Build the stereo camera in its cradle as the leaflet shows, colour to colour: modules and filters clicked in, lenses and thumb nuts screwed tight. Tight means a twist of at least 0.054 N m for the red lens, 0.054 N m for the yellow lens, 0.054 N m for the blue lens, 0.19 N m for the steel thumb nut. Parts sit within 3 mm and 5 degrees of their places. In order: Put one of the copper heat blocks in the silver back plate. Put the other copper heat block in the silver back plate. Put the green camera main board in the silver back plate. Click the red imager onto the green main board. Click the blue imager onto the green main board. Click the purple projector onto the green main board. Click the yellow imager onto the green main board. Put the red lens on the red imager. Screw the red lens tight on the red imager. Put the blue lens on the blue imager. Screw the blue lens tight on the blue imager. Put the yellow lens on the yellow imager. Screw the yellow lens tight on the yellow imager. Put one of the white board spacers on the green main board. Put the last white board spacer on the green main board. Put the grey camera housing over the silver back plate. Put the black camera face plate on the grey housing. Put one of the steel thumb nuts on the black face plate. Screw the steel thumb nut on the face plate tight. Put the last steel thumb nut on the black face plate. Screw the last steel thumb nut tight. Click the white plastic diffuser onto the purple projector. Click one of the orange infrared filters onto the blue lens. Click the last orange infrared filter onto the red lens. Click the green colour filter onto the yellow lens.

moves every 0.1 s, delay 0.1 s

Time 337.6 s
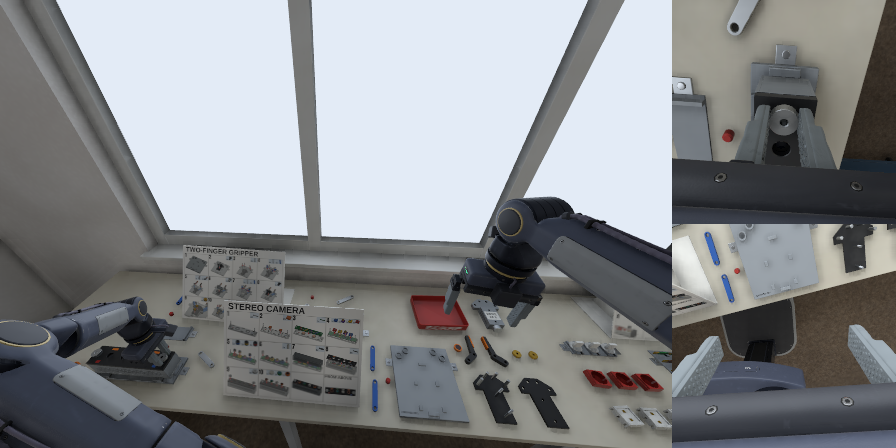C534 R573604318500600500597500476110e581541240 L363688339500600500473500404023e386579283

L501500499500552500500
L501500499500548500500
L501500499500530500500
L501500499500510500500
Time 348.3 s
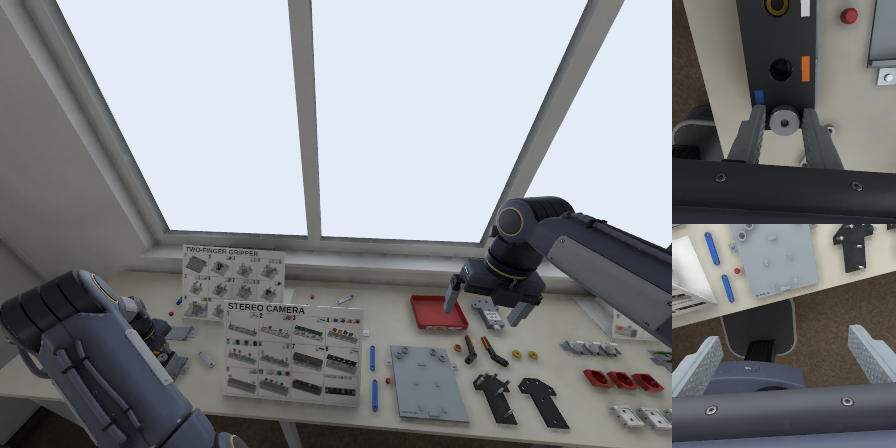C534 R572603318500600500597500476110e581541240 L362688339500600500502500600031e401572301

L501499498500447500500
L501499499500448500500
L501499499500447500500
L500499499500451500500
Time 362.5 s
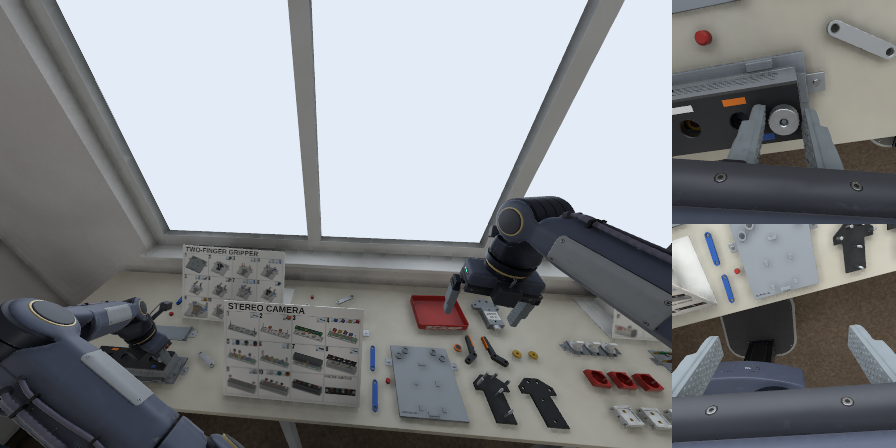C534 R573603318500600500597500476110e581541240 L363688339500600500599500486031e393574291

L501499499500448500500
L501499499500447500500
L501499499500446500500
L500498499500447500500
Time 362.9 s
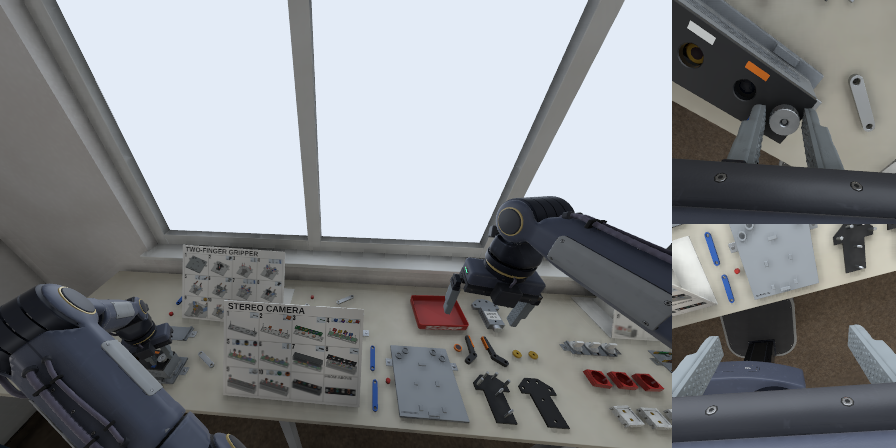C534 R573603318500600500597500476110e581541240 L363688339500600500579500561031e396573296

L500498499500447500500
L501499499500448501500e507498508
L501499499500448501500
L501499498500447500500
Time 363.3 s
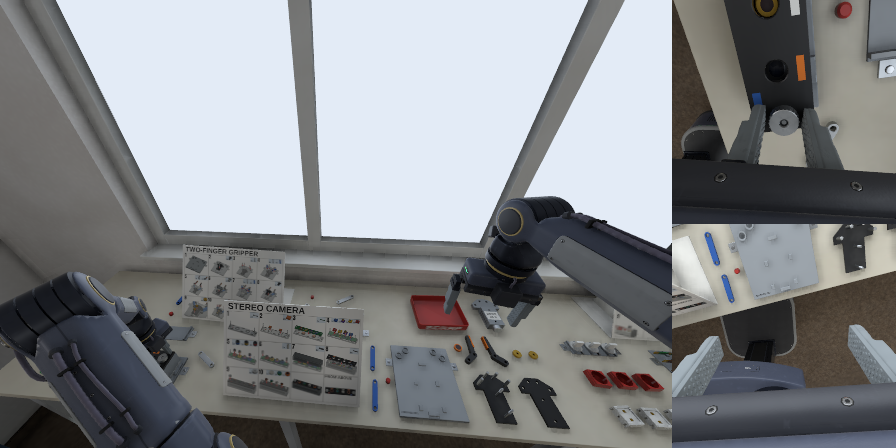C534 R572603318500600500597500476110e581541240 L362688339500600500511501599031e400572300

L501499499501447500500
L501499499501448500500
L501499499500448500500
L500499499500451500500
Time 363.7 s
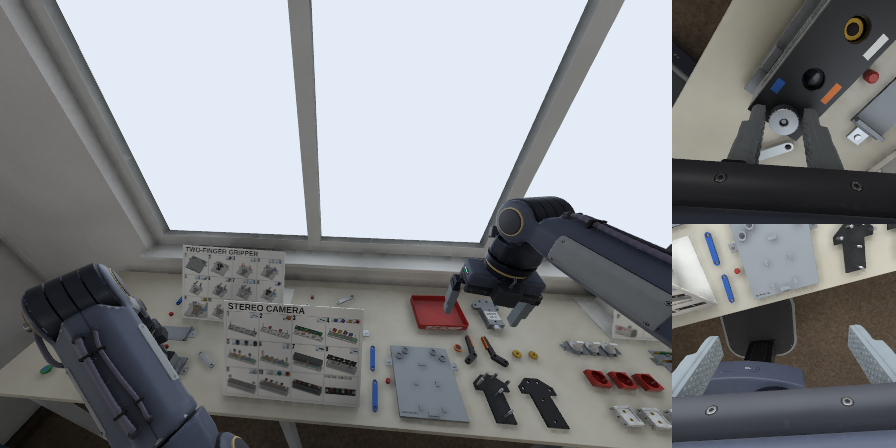C534 R572603318500600500597500476110e581541240 L363688339500600500435500576031e404572306

L500498499500471500500
L500498498500489500500
hold
L501499499
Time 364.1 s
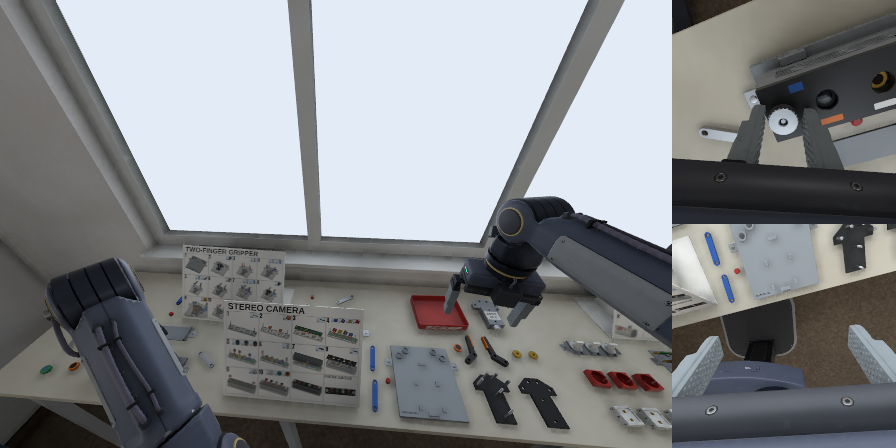C534 R572603318500600500597500476110e581541240 L362688339500600500412500548031e406572307

L501499499500501500469
hold
hold
hold
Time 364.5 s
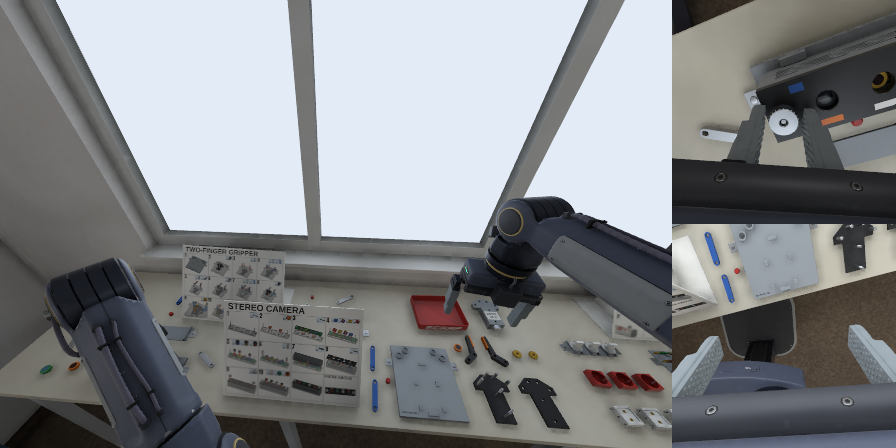C534 R572603318500600500597500476110e581541240 L362688339500600500413501549031e406572307

hold
hold
L500499500500503500500
L501500500500522500500
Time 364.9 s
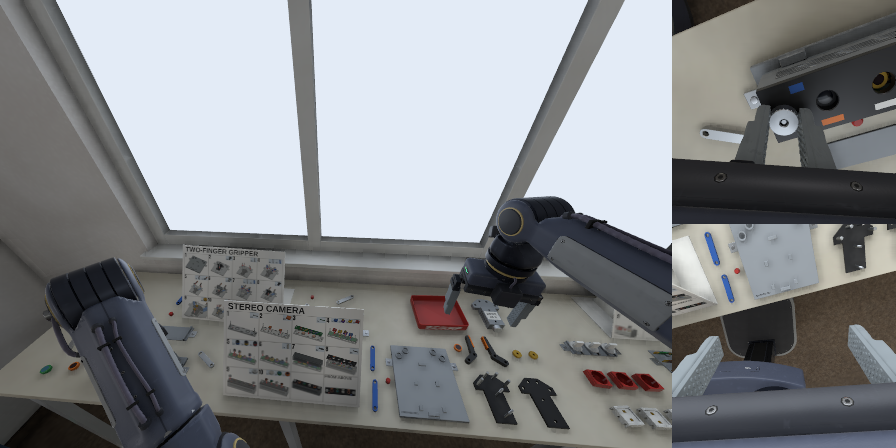C534 R572603318500600500597500476110e581541240 L362688339500600499414501550023e406572307

L501500500501542500500
L501500500501550500500
L501500499500552500500
L501500499500554500500e488501487
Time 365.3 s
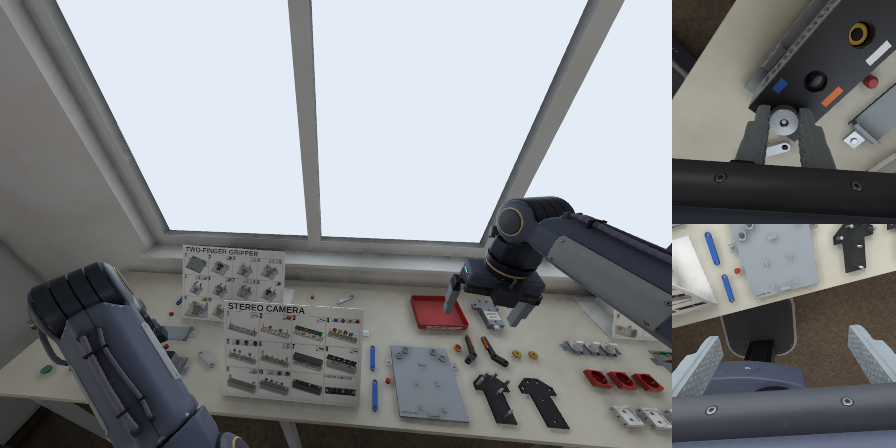C534 R572603318500600500597500476110e581541240 L362688339500600500467500594023e402572303

L502500499500553500500
L502500499500553500500
L502500499500552500500
L502500499500554500500
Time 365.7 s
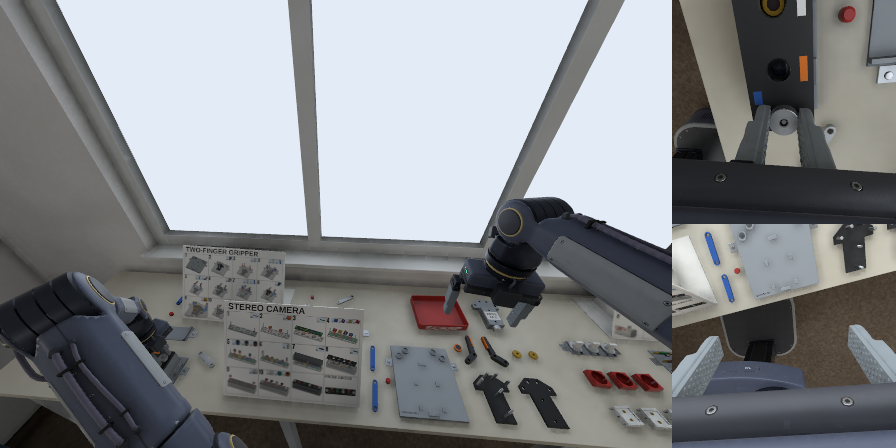C534 R573604318500600500597500476110e581541240 L362688339499600500544500590023e398572298

L502500499499553500500
L502500499499553500500
L502500498499553500500
L501500498500553500500e490506488
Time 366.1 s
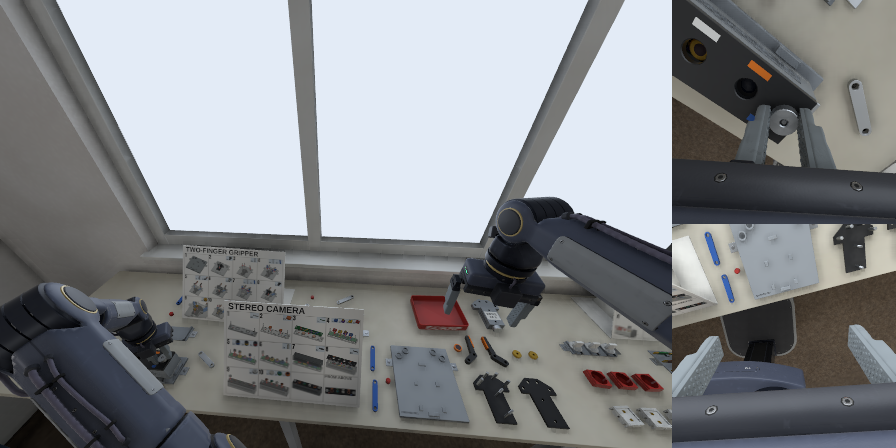C534 R573604318500600500597500476110e581541240 L363688339500600500595500530023e395574294

L501500498500552500500
L501500498499551500500
L501500498499552500500
L501500498500554500500
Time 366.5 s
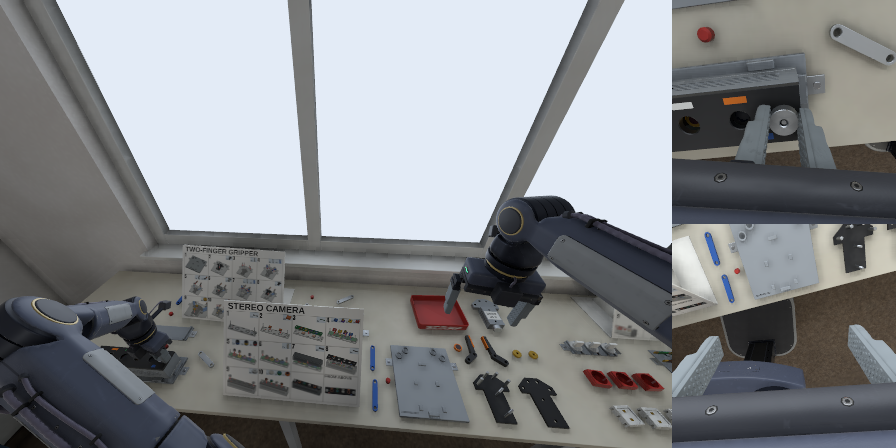C534 R573603318500600500597500476110e581541240 L363688339500600500588500453023e391575289

L501500498500553500500
L501500498500553500500e490508488
L501500499500554500500
L500500499500553500500
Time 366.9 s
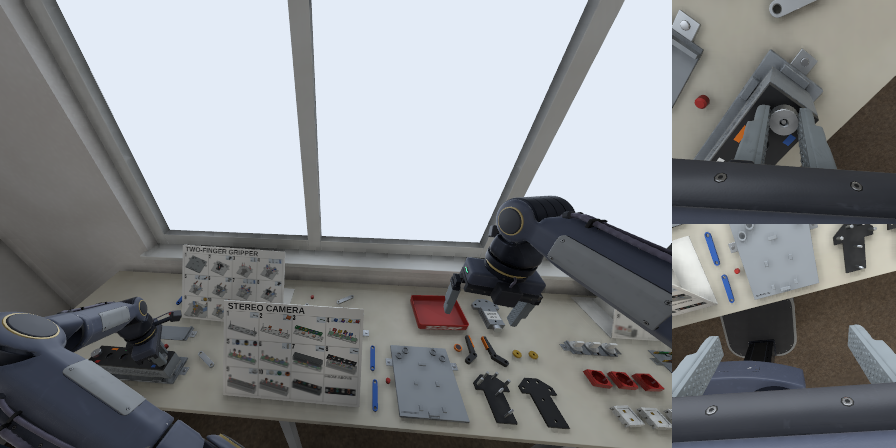C534 R573603318500600500597500476110e581541240 L363688339500600500528500404024e387578285

L500500499500553500500
L500500499501554500500
L501500499501554500500
L501500499500554500500
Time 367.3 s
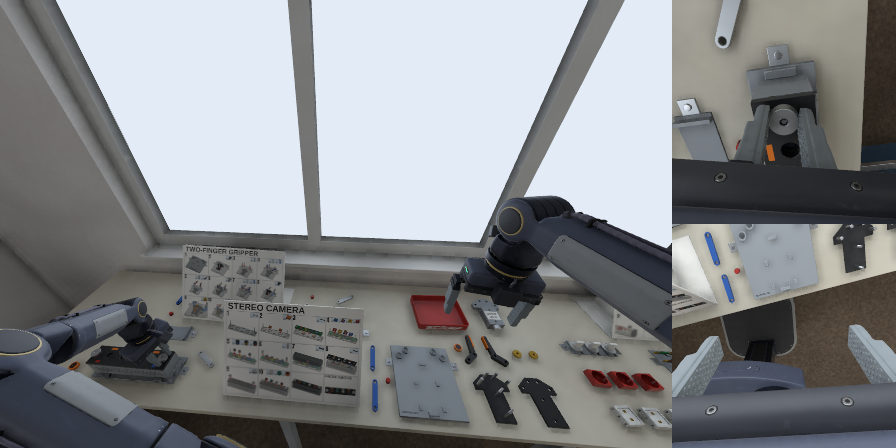C534 R573603318500600500597500476110e581541240 L363688339500600500450500413024e384581281

L501500499500549500500e492510491
L501500499500531500500
L501500499500511500500
hold
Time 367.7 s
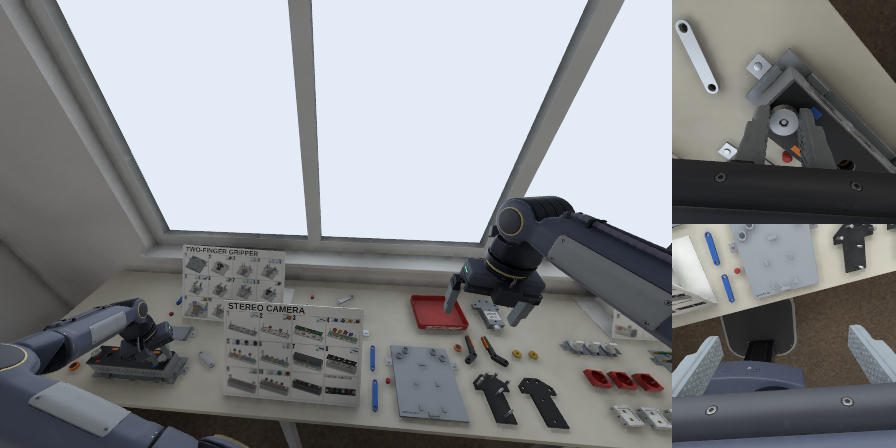C534 R573603318500600500597500476110e581541240 L363688339500600500416500445023e382584278

hold
L501499499500500500514
L501499499500500500513
hold
hold
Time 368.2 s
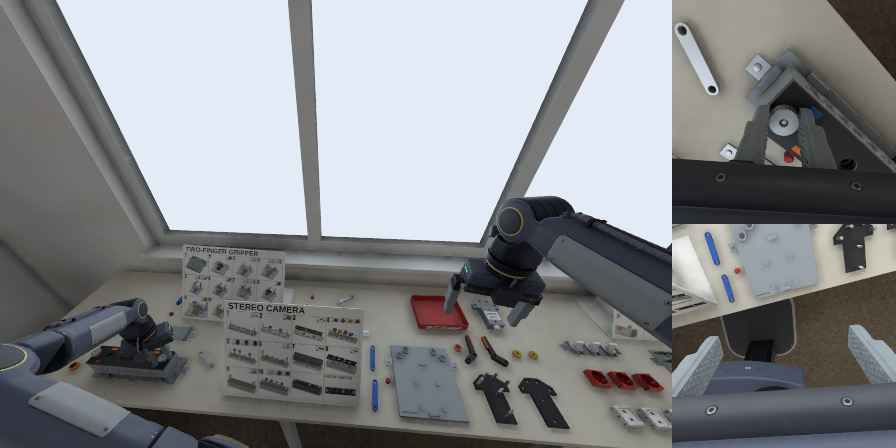C534 R573603318500600500597500476110e581541240 L363688339500600500416500445037e382584278

L501497499
L501488499
L502476501
L509467507
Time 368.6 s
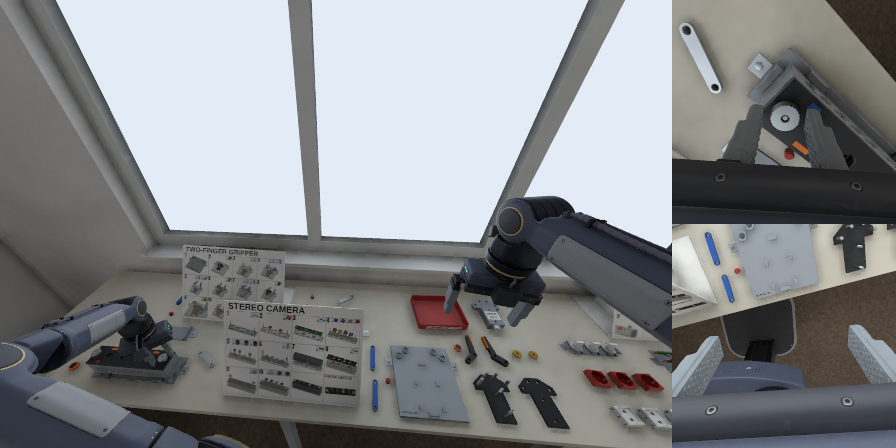C534 R573603318500600500597500476110e581541240 L363683339500600500416500445036e384581278

L518462515
L527464524
L535466529
L540470532
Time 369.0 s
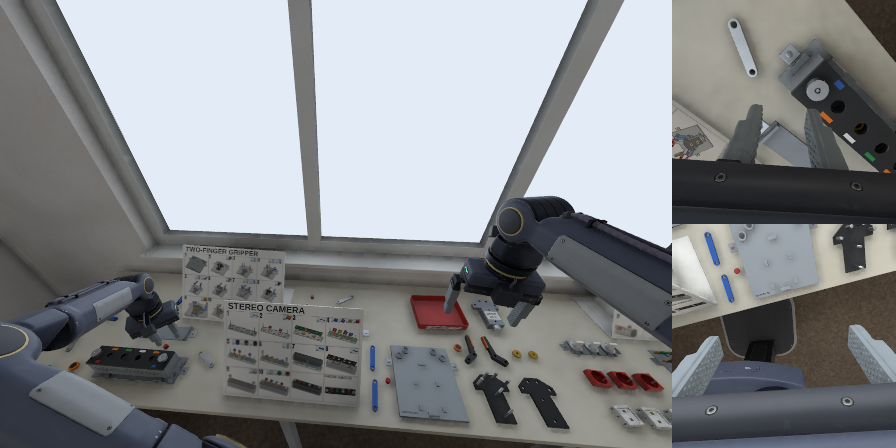C534 R573603318500600500597500476110e581541240 L374668349500600500416500446036e390573282

L541475530
L545478531e510497519
L547481530
L548486529
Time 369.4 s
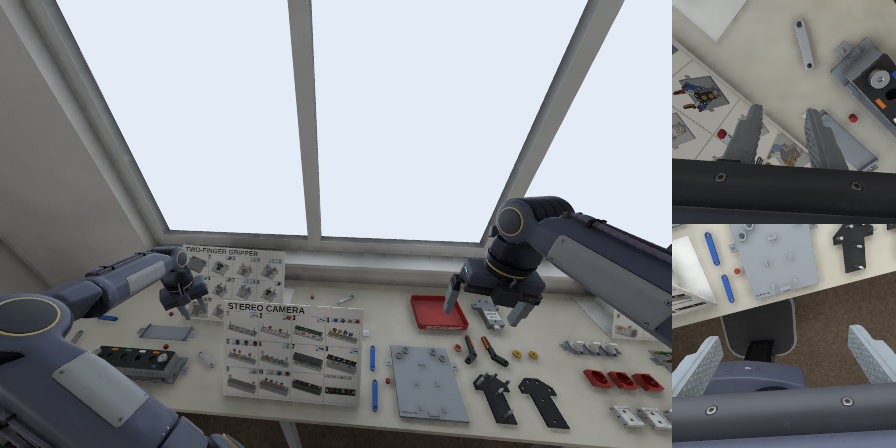C534 R572603318500600500597500476110e581541240 L393659363500600499416499445036e395571290

L549488528
L552492526
L554495525
L553498523
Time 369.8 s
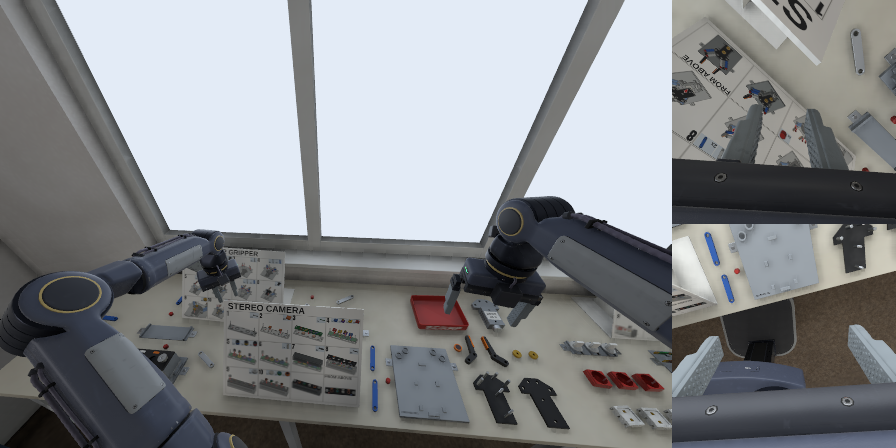C534 R572603318500600500597500476110e581541240 L415655375500600499416499445036e401572302

L554501521
L554504518e516512528
L555506517
L556508515
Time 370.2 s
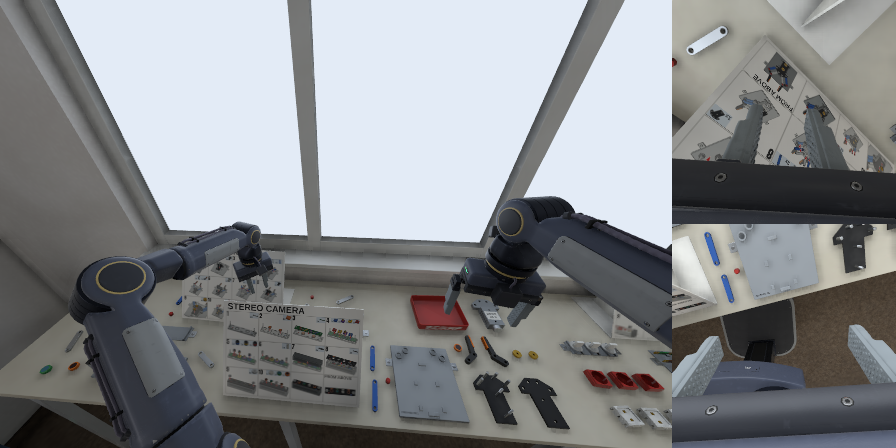C534 R572603318500600500597500476110e581541240 L439657383500600499416499445036e409577315

L556510513
L555512511
L556514509
L554515507
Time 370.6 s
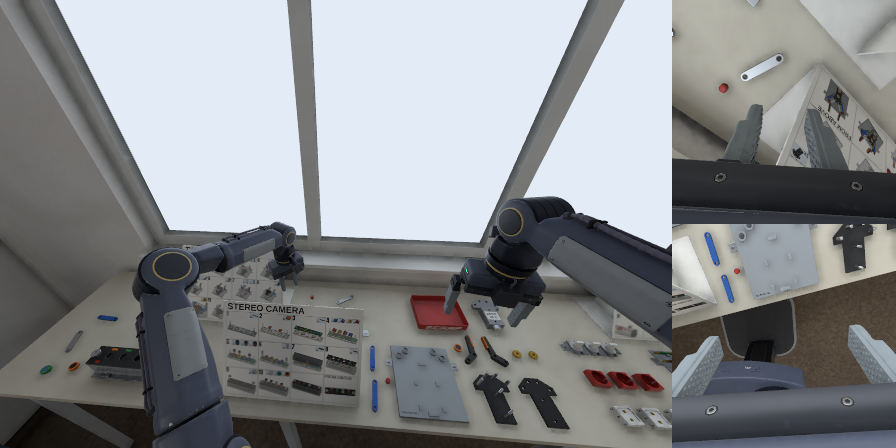C534 R572603317500600500597500476110e581541239 L464663389500600499416499445036e422582327

L554516506e531519523
L554518505
L554519503501500499500
L554519501
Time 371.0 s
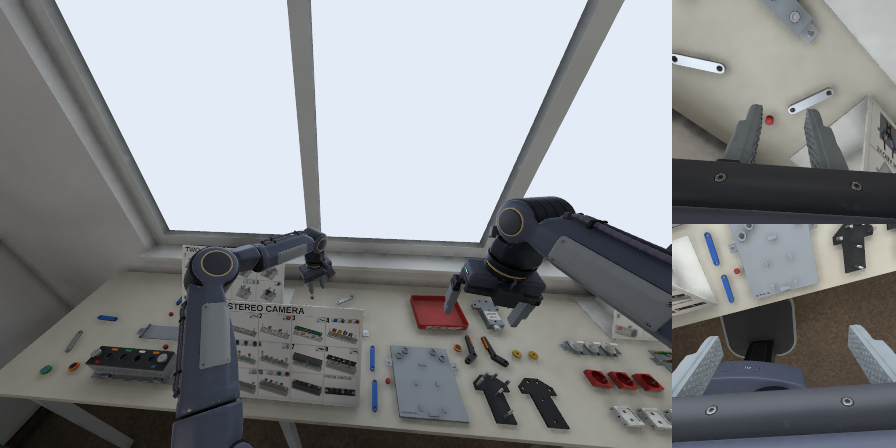C534 R572603317500600500597500476110e581541239 L488671391500600499416500445036e437590336

L554520500
L553521499
L553522498
L548520497e539524506
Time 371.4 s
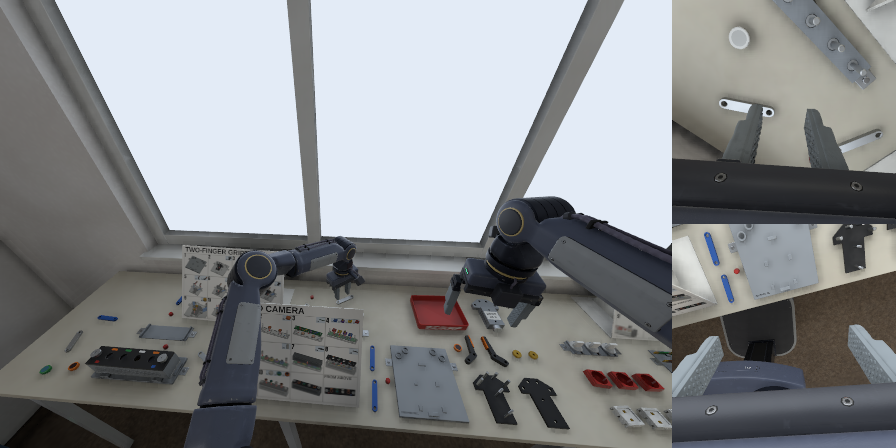C534 R572603317500600500597500476110e581541239 L512681391500600499416500445036e456599341

L541518496
L530516497
L517512498
L507506499
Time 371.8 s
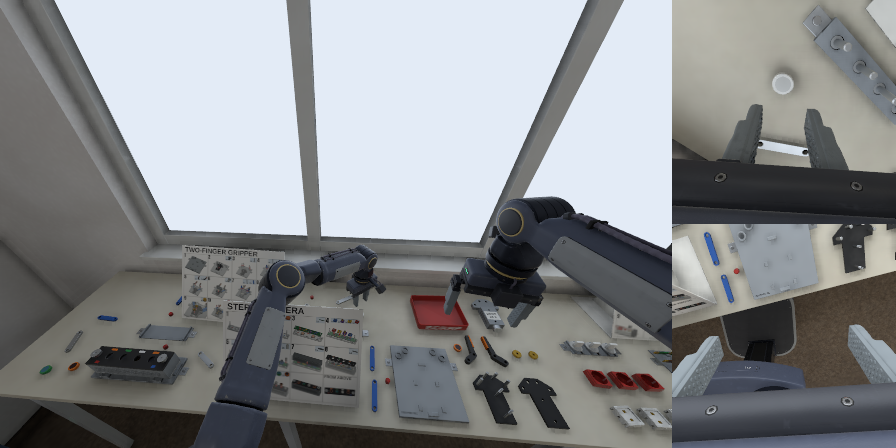C534 R572604317500600500597500476110e581541239 L525688390500600500416500445036e467607341

hold
hold
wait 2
L499499499
L498499499
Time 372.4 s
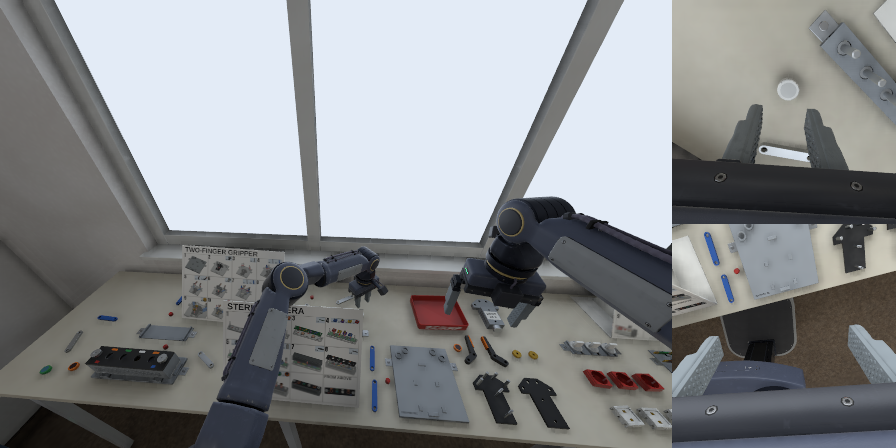C534 R572604317500600500597500476110e581541239 L526688390500600500416500445036e468607341

hold
hold
hold
L499510498
L498521497
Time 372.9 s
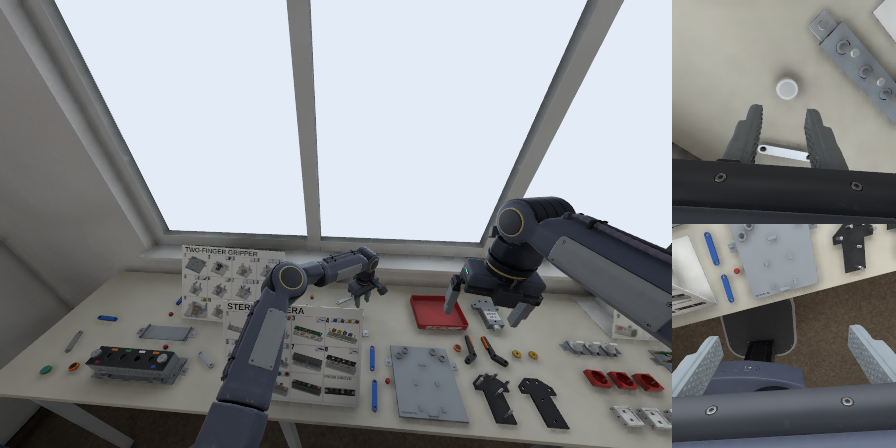C534 R572604317500600500597500476110e581541239 L526689390500600500416500445036e468608342

L498530497
L499533496
L499527497
L499517499
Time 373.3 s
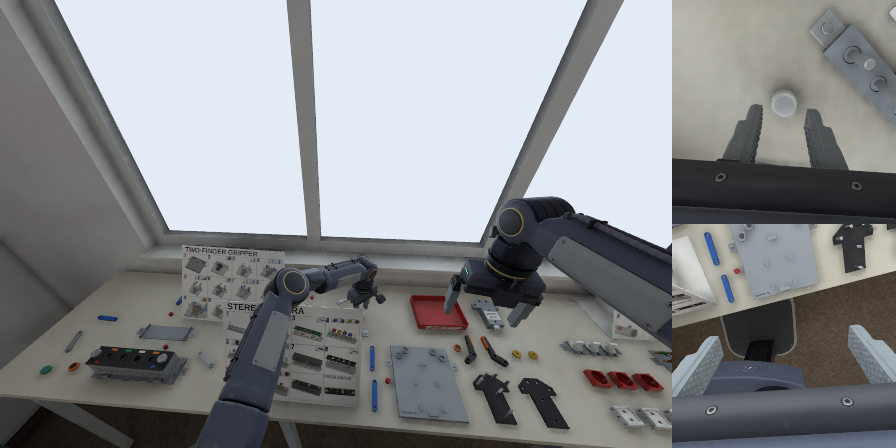C534 R572604317500600500597500476110e581541239 L525702389500600500416500445036e469615342

L499508499
hold
hold
hold
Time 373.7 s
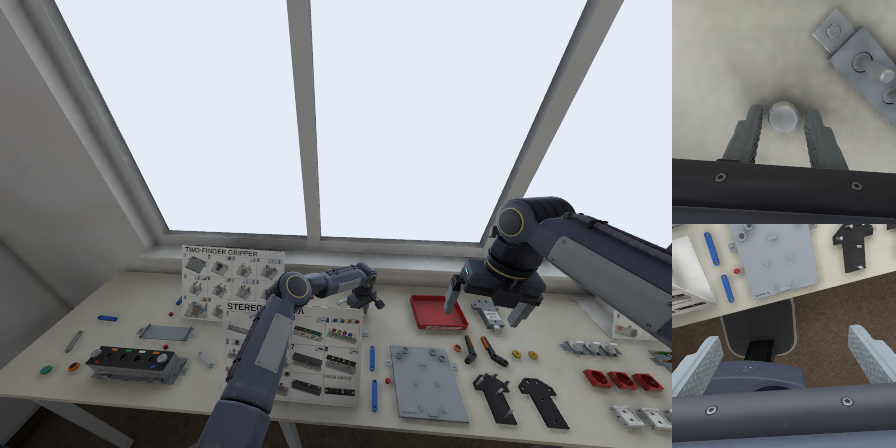C534 R572604317500600500597500476110e581541239 L525706389500600500416500445036e469616342

L499499499500500500464
hold
hold
hold
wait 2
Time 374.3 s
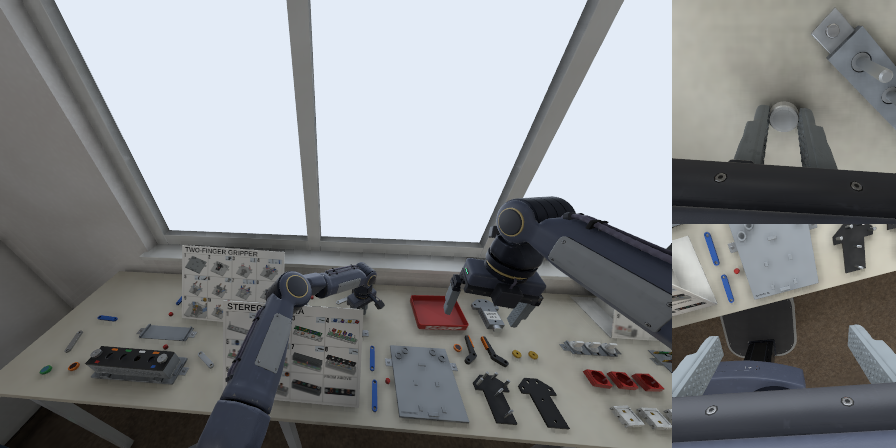C534 R572604317500600500597500476110e581541239 L525706389500600500416500445024e469616342

L500498499
L500489499
L500479499
L500469500e495485499
L500466499e495485499
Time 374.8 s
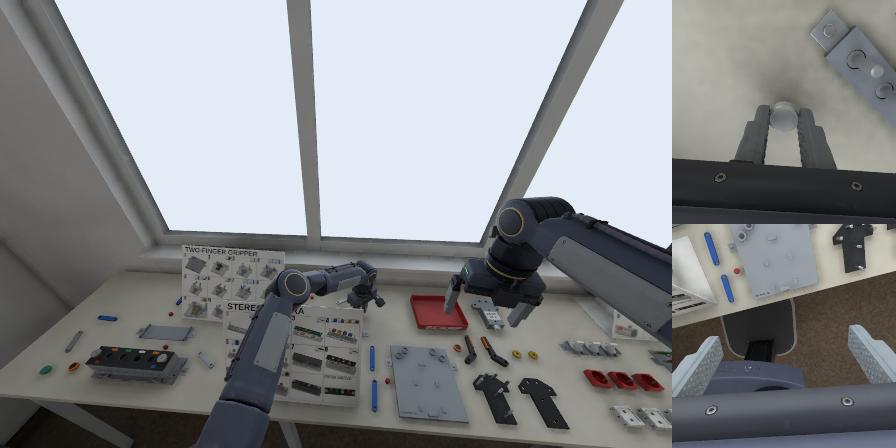C534 R572604317500600500597500476110e581541239 L525699389500600500416500445024e468611342

L499471499
L499479499
L500489499
hold
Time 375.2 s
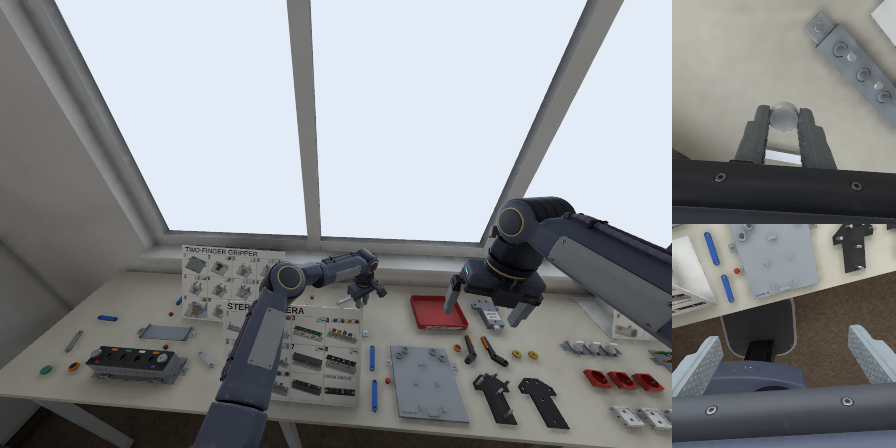C534 R572604317500600500597500476110e581541239 L525688389500600500416500445024e466606342

hold
L499500499
L498498499
L491491498500497500500
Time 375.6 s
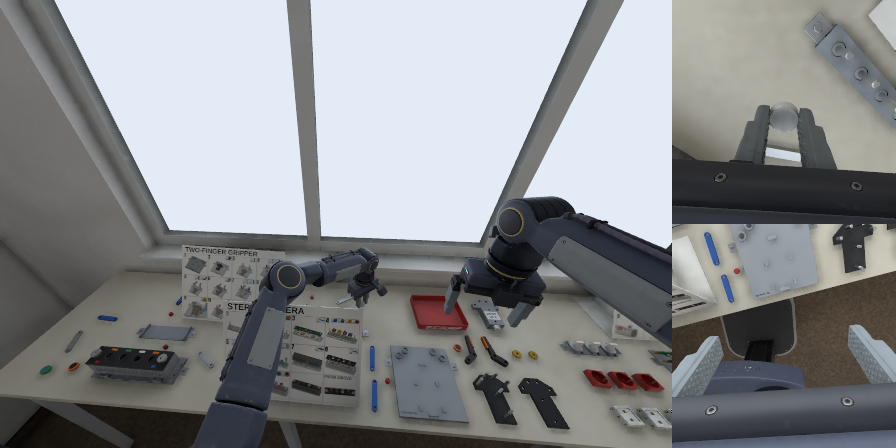C534 R572604317500600500597500476110e581541239 L525688389500600500416500445024e466606342

L481482496500494500500
L466474495500488500500
L454471494500483500500
L447471495499480500500
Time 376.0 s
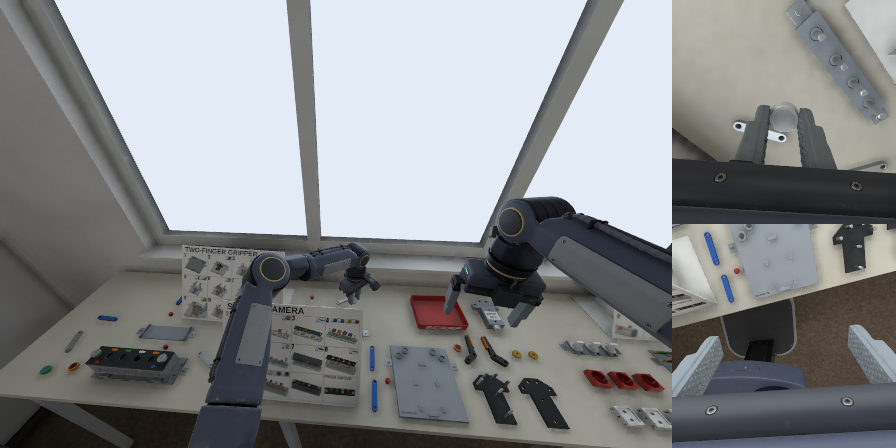C534 R572604317500600500597500476110e581541239 L512678387500600501427501432024e453595340

L444473495499478500500e457474486
L443475496499476500500e458476483
L443476496500476500500e462477481
L443478496500476501500e466478479
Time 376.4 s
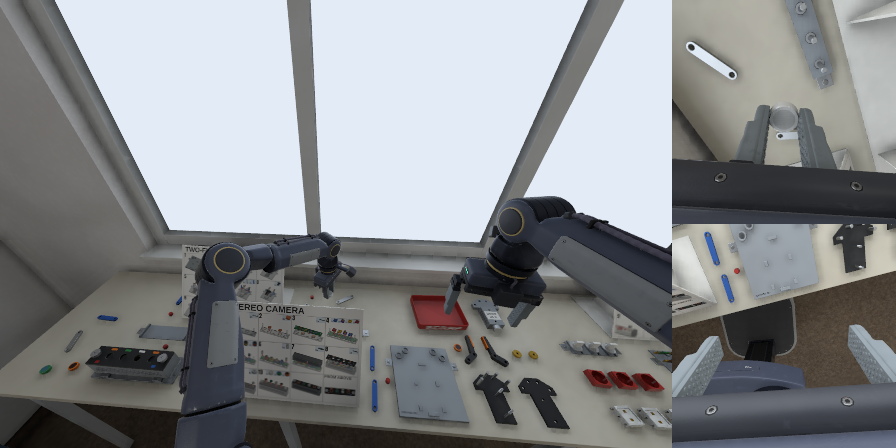C534 R572603317500600500597500476110e581541239 L487667386501600501455501411024e435583332

L442480496499475501500
L441481496499475500500
L441483495500475500500
L441485494500475500500
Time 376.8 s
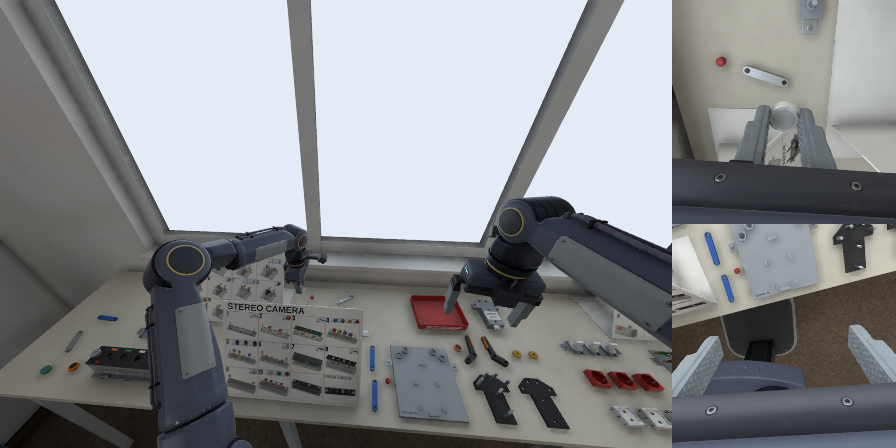C534 R572603317500600500597500476110e581541239 L462660385500600500491500400024e422574322

L440486493500475500500
L442489492500476500500e479491478
L441490491500476500500
L439492489500476500500
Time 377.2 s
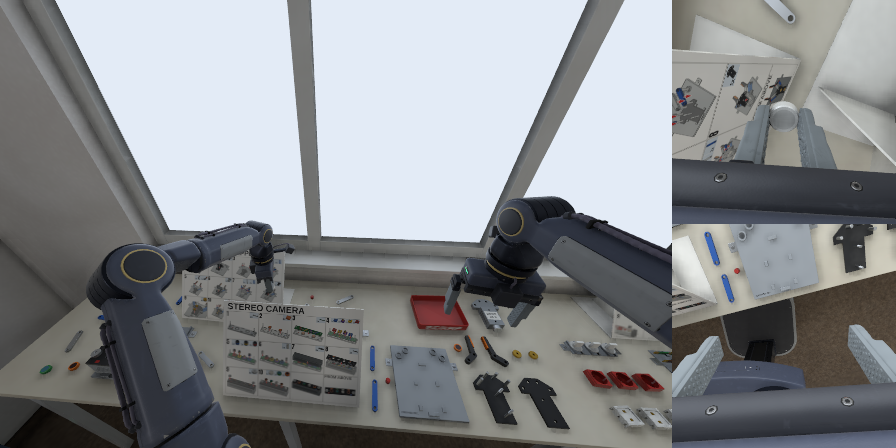C534 R572603318500600500597500476110e581541240 L435655382501600500528500404024e413569311

L440493487499477501500
L441496486499478501500
L442498484500479500500
L441500482501480500500
